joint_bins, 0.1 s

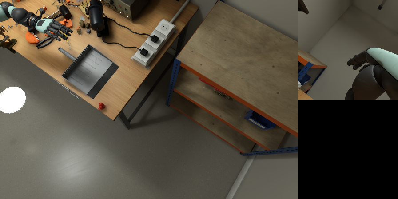R joints -42 4 78 64 3 7, 518 93 235, 73 -31 -61, 57 -23 79, 96, tips 15 -12 123, 26 105 124, 5 106 125, -16 106 122, -40 102 103. Torso joints 506. Base. Camera 964 -493 1147, -3 29 -96, 100 4 -2

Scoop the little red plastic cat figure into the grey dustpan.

128 128 128 128 128 128 255 128 128 128 128 128 128 128 128 128 128 128 128 128 128 128 121 128 128 128
